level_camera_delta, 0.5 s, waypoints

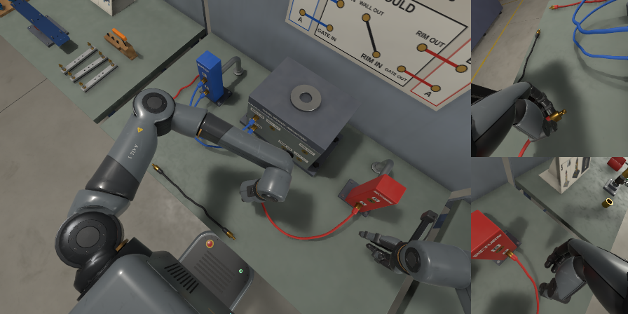R 370 675 5, -38 84 39, 71 54 -46, 31, tips 17 23 123, 26 71 125, 6 71 125, -13 40 66. L 82 792 173, 41 90 15, 91 -42 5, 11, tips 16 -34 123, 25 -62 125, 6 -61 124, -14 -43 56. Base. Camera 871, 0 94 34, 100 0 0

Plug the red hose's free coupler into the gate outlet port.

R500500500500500500501t500500500i501500500m500501501r500500500 L542500513494558474489t506465483i498519492m500517491r500500500 B500500500
